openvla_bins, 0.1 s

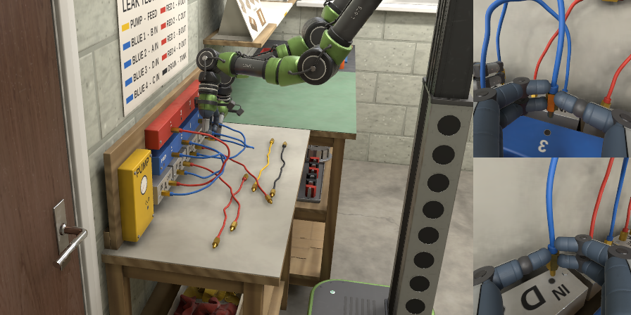R -76 -60 1911, -16 97 -19, -3 -20 -98, 4, tips 0 -10 127, 12 11 131, -12 12 131. L -85 -76 1758, 3 79 62, -20 61 -77, 5, tips 0 11 126, 12 -10 130, -12 -11 130. Base. Camera 1614, 2 -92 -40

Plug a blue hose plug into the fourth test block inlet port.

125 128 129 128 130 129 0 128 128 128 128 128 128 128 128 128 128 128 128 128 128 128 0 128 128 128 128 128 128 128 128 128 128 128 128
